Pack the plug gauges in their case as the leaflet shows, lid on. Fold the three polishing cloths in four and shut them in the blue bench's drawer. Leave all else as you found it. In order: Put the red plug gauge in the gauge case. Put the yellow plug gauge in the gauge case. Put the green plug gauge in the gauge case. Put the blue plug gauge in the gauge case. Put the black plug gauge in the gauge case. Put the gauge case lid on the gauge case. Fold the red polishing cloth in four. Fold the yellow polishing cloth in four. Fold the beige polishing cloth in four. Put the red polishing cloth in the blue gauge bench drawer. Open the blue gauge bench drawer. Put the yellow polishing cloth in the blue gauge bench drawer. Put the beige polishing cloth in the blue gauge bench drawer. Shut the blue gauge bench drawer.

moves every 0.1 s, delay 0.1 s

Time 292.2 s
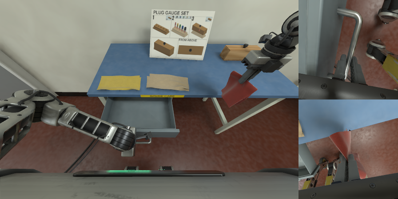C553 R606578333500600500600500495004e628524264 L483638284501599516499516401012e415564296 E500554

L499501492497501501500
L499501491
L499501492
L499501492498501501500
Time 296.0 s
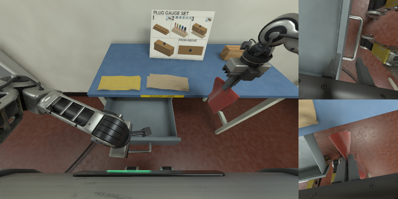C553 R585581325500600500600500496004e627524267 L480614281501600508490508401036e412553300 E500554

R474503490 L492492530499515501503e488475500
R475503490 L492492530499514500500
R475503490499499501500e494496511 L491492530499515500503
R474502490 L491493530499515501500
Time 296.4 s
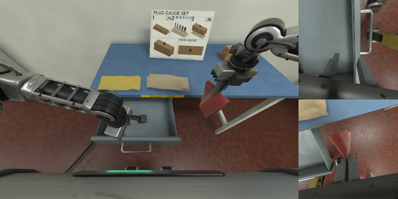C553 R573582321500600500600500496004e625524271 L477610294501600506468506406042e406542300 E500554

R473502490 L491493529499515501503
R474502490500500500500 L491493529499515501500
R474502491 L491493530499515501503
R473502491 L492493530499515501500
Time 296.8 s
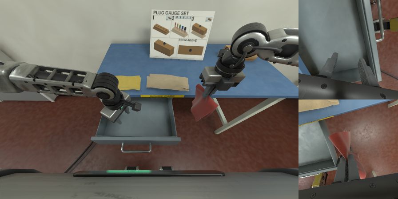C553 R561583316500600500600500497004e622523277 L473606307501600503447504416048e402536298 E500554

R474503490 L493493530499515501503
R474503490500499500500 L491493530499515500500
R473503490 L490492530499515500503
R474503490 L489492531500515501500
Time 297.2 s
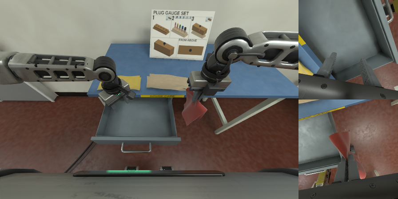C553 R549584312500600500600500497004e616523285 L470603321501600501429501430054e402533299 E500554

R475505491 L490493531500515501503
R477509493e482500517 L492495531499515501500
R480514494 L493497531499515501500
R485519496 L493499532500515500500
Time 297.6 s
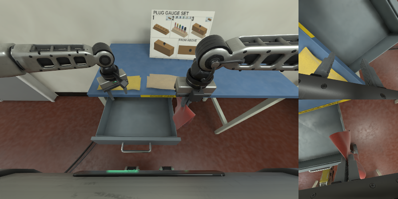C553 R538587308500600500600500498004e608524294 L466601335500600500414500448060e404531300 E500554

R489524498 L492501532500515500500
R493526500 L492502533500515500500
R496527500 L492503533501515500504e513500508
R499527500 L493503533501515500500e516500509
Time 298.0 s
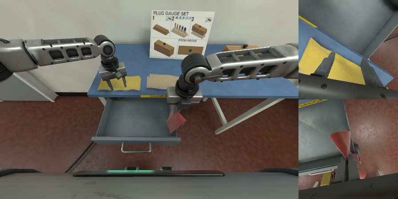C553 R533597307500600500600500498004e603530298 L462601349500600499405499469060e409532303 E500554

R500527500 L493503532500514500500
R500526501 L493503530500514500500
R500524501 L493503528501513500500
R500518500 L495502522501510500500
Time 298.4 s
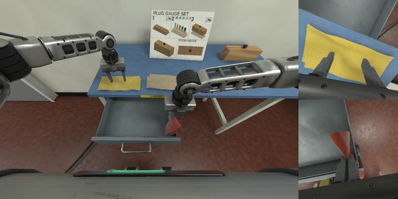C553 R533610308500600500600500498004e601536298 L459602363500600498400500491064e417533307 E500554

R500512500 L497501514501507500500
R500506500 L499500507
hold
hold
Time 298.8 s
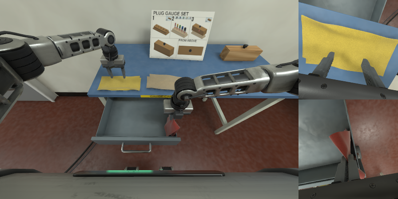C553 R533615308500600500600500498004e601539298 L458603370500600499400500502064e422535309 E500554

hold
hold
R497501500
R494503499500500499500
R490506499500500497500
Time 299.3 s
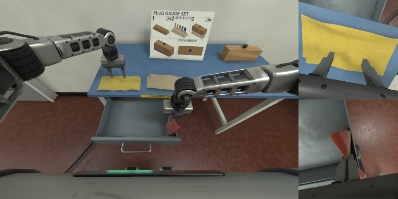C553 R532616308500600500600500498004e600540299 L458603370500600500400500502064e422535309 E500554

R487508499500500496500
R486509499500500496500e477504512
R486509500500500496500
R485509500500500496500 L500500500
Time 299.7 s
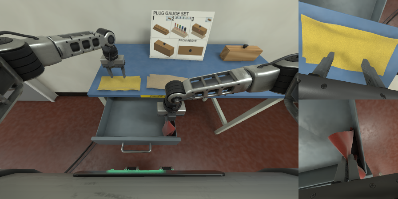C553 R528618307504600500600496498004e592542303 L458603370500600500400500502064e422535309 E500554

R485509499500499496500
R485510500500499496500
R485511500500500496500
R486511500500500496500
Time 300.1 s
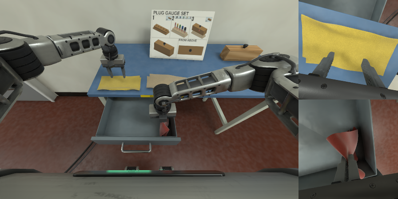C553 R520623307511599500599489499004e582544307 L458602370500600500400500502064e422534309 E500554

R486511500500500496500
R486512500500500496500
R487512500500500497500
R487512500500500497500
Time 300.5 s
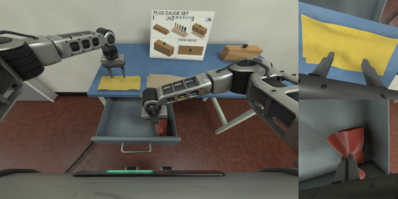C553 R514628307518598499598482498004e571548308 L458602370500600500400500502064e422534309 E500554

R487512500500500496500
R486512500501500496500
R486511500501500497500
R487511501500500497500
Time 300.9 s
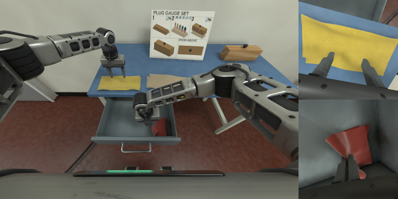C553 R508633308523597499597477498004e561552308 L458602370500600500400500502064e422534309 E500554

R487511501500500496500
R486512500500500496500
R486512500500500497500
R488511499500500497500
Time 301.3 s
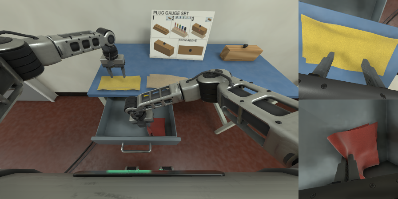C553 R502638308529596499596471498004e551556307 L458602370500600500400500502064e422534309 E500554

R489509500500500497500
R491507500500500498500
R494504500501500498500
R497502499
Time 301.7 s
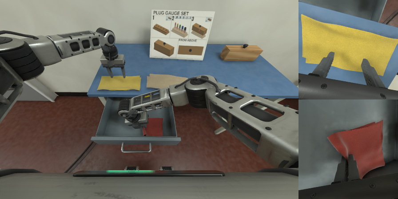C553 R497642308533594498594467498004e543559304 L458602370500600500400500502064e422534309 E500554

hold
hold
R499500501500500495500
R498500501499500489500
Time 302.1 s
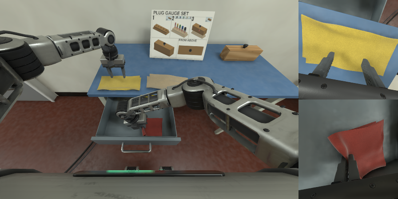C553 R496643308534594499594466498004e542560303 L458602370500600500400500502064e422534309 E500554

R497500500499500487500
R498500500500500487510
R499499499500500492500
R498498500500500498517
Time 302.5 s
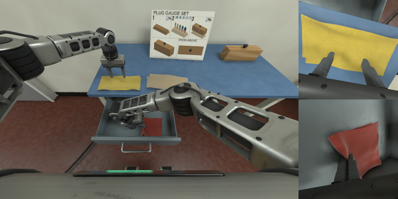C553 R495643308551586498586449498005e529561298 L458602370500600500400500502064e422534309 E500554

R497496501
R495493500500500501504
R492490500500499502500
R491486500501500504500
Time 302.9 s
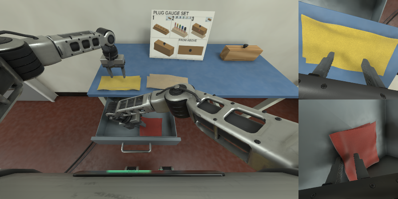C553 R494641308552585498585448499026e528561297 L458602370500600500400500502064e422534309 E500554

R491481500500500507500
R494476500500500510504
R498468500500500513500
R504462501500500514505
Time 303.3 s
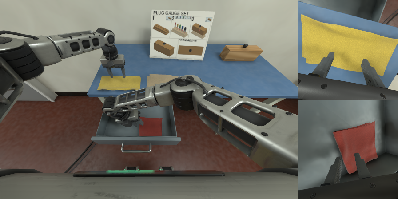C553 R490633308543590499590457499030e533556302 L458602370500600500400500502064e422534309 E500554

R513462501500500515500
R520466500500501515505
R525474500499501514500
R526482500499500511500
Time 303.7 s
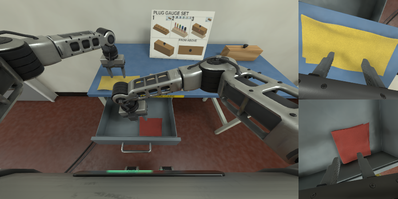C553 R495617308521598500598479498040e553546310 L458602370500600500400500502064e422534309 E500554

R517491500500500506500
hold
R500500500
hold
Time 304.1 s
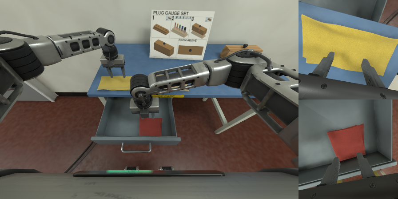C553 R502612308510599500599490498040e567544310 L458602370500600500400500502064e422534309 E500554

R501500501499499500500
R502499502499497500500
R503497504500494501500
R505495507500490501500 L500501500
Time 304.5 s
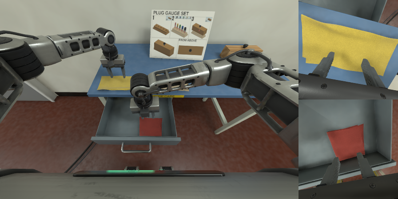C553 R503611308510599499599490500040e568543310 L458602370500600500400500502064e422534309 E500554

R507493509499486501500 L501502499
R507492511499483502500 L501503499
R506492511499482502500 L500502500
R506491511499482502500 L500502500
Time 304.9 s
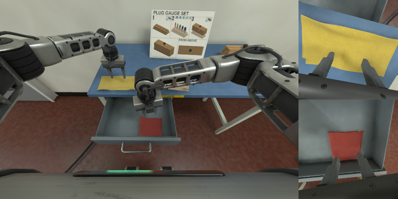C553 R505608312508600500598492520040e572541310 L458603370500600500400500502064e422535309 E500554

R506490512499482502500 L500502500
R507491512499482501500 L500502500
R508491511499482501500 L500502500
R508491511499482502500 L500502500
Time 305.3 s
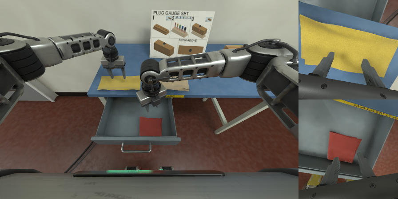C553 R508604317505600500588495547040e576537310 L458604370500600500400500502064e422535309 E500554

R508491511499482502500 L500502500
R508490511499482502500 L500502499
R508490512499482502500 L500502499
R507492512499482502500 L500503499
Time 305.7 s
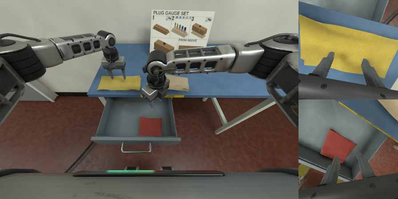C553 R512600322502600500572498570040e581534309 L458605370500600500400500502064e422536309 E500554

R507493513499482501500
R507495514499482500500 L500502499
R506497515500482500500 L500502499
R507498516500482501500 L500503500
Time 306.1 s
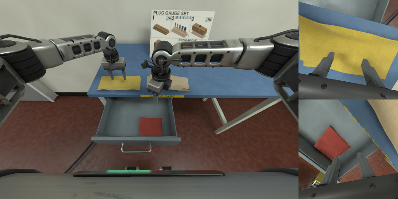C553 R515597328501600499550501587040e583532308 L458606370500600500400500502064e422536309 E500554

R508499516500482501500
R507500516500481500500 L501502500
R506500516500481500500 L500502500
R507500515500482500500 L500502500
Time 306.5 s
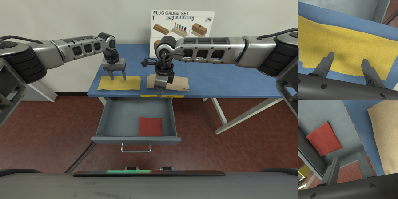C553 R518597335500600499523501597040e584532308 L458607370500600500400500502064e422537309 E500554

R507499515500482500500 L500502500
R507499515500482500500 L500502500
R506499515501482500500 L500503500
R506500516501482500500
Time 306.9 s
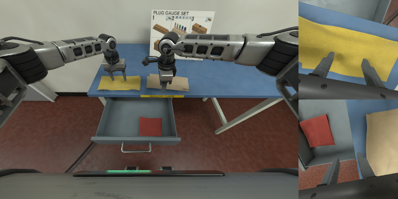C553 R521596342500600499495501600040e584532308 L458608370500600500400500502064e422537309 E500554

R506500516500481500500 L500502500
R506499516500481500500 L500502500
R506499516500482500500 L500502500
R507500516500482500500 L500502500
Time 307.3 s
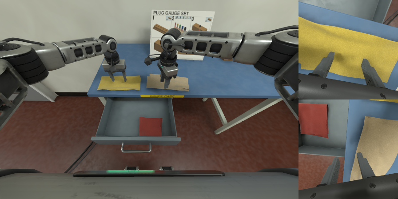C553 R524596349501600499467501594040e583532308 L458609370500600500400500502064e423538309 E500554

R507501515500482500506 L500503500
R506501514500482500500 L500503500
R505502512500482500503 L500502500
R505503511500482501500 L500502500
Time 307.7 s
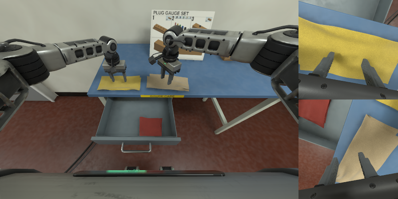C553 R527596356501600499442501582046e581532309 L458610370500600500400500502064e423538309 E500554

R505503511500482501504 L500502499
R505503512500482500500 L500502499
R505504511500481500504 L499502499
R505504510501481500500 L499502500
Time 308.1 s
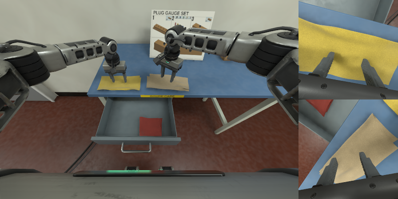C553 R529597361500600499422501563051e579533310 L458611369500600500400500502064e423539309 E500554

R506504511501482500505 L500503500e502498502
R506504511500482500500 L501503500
R505504511500482500503 L501502500
R504504510500483500500 L500502500
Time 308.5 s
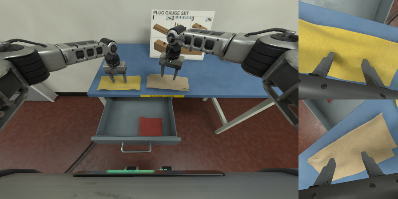C553 R532599365500600499407501538060e577534310 L458612369500600500400500502064e423538309 E500554

R504504509500485500500 L500502500
R504503507500488500500
R503502505500492500500
R501501503500496500500
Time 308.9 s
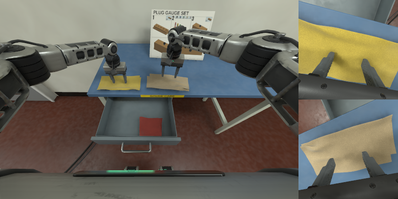C553 R534601369500600499401501516063e574535311 L458612369500600500400500502064e423538309 E500554

R500500501500499500505
hold
hold
R500500500501500500497
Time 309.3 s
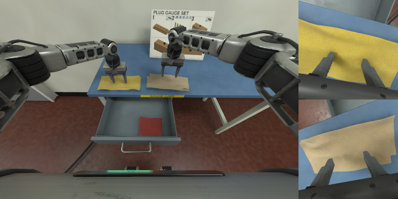C553 R534601370500600499401500512068e573535311 L458612369500600500400500502064e423538309 E500554

hold
hold
hold
L500501500
L500503500
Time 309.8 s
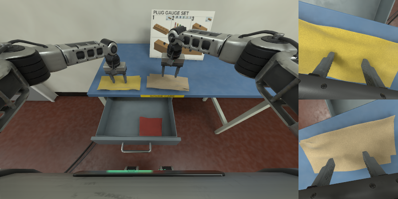C553 R534601370500600500401500512065e574535311 L458612369500600500400500502064e423538309 E500554

L500504500
L500504500
L500504500500499500500
L500504500
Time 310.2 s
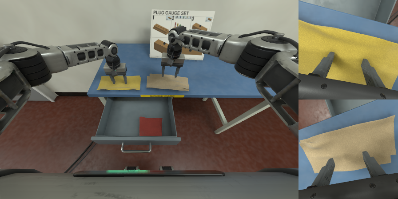C553 R534601370500600500401500512065e574535311 L458614369500600500400500502064e424539309 E500554

L500504500500500500493
hold
hold
L499505499
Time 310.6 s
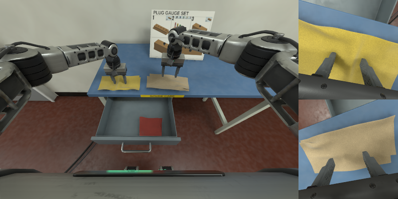C553 R534601370500600500401500512065e574535311 L458614370500600500400500501057e424540309 E500554

L499505499499500500492
L499504499
hold
hold
hold
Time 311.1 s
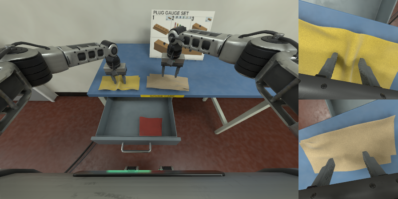C553 R534601370500600500401500512065e574535311 L458614370500600500400500501049e424540309 E500554

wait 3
L500505500
hold
hold
L499504499
hold
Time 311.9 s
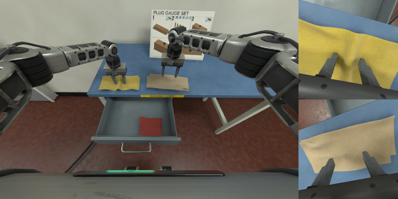C553 R534601370500600500401500512065e574535311 L458614370500600499400500501049e424540310 E500554

hold
hold
hold
hold
L499505499
hold
hold
hold
hold
L499504499
hold
hold
hold
hold
L499505499
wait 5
L499504499
hold
hold
hold
L499505499
hold
hold
hold
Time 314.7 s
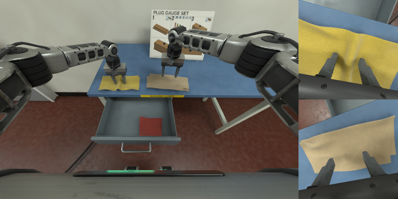C553 R534601370500600500401500512065e574535311 L458614370500600500400500501049e424540309 E500554

hold
hold
L499504499
hold
hold
L499505499
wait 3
L499504499500500500491
hold
hold
L500505500
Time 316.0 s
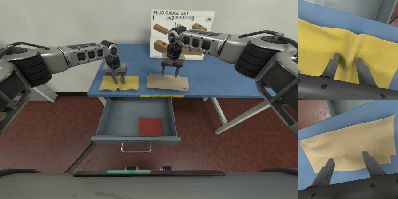C553 R534601370500600500401500512065e574535311 L458614370500600500400500501040e424540309 E500554

L500505500499500500492
hold
L499504499
hold
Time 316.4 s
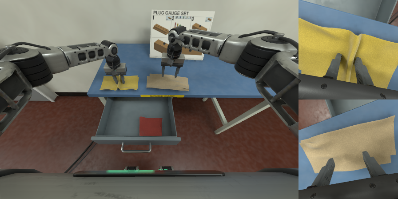C553 R534601370500600500401500512065e574535311 L458614370500600500400500501032e424540310 E500554

L499505499500500500492
hold
L500504499
hold
L500505499499500500490
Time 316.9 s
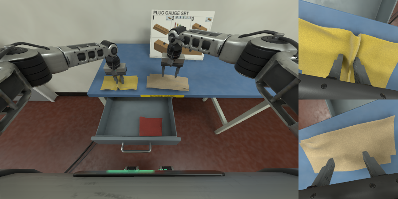C553 R534601370500600500401500512065e574535311 L458614370500600500400500501025e424540309 E500554

hold
hold
L500504499
L500504499500500500493
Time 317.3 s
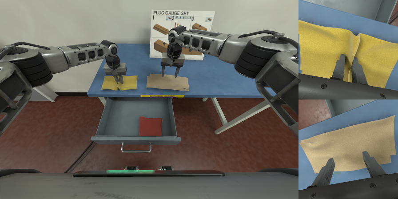C553 R534601370500600500401500512065e574535311 L458614370500600500400500501016e424540309 E500554

hold
L499505499
hold
L499504499499500500495
L499505499499500500495
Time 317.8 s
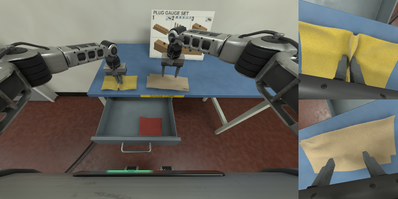C553 R534601370500600500401500512065e574535311 L458614370500600500400500501009e424540309 E500554

hold
hold
hold
L499504499500500501490
hold
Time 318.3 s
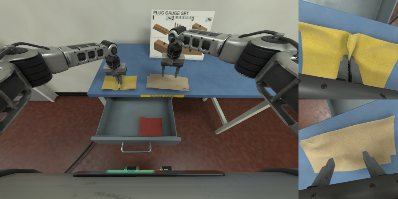C553 R534601370500600500401500512065e574535311 L458614370501600500400501501003e424540309 E500554

L499505499
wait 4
L499501499
L500497499
L500490500
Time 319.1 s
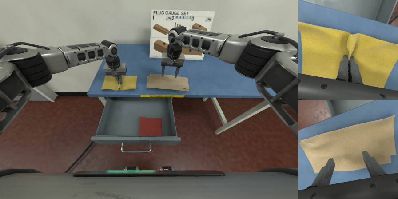C553 R534601370500600500401500512065e574535311 L458614370500600500400500501003e424540309 E500554

L500484500
L500481500
L500480500
L500479500
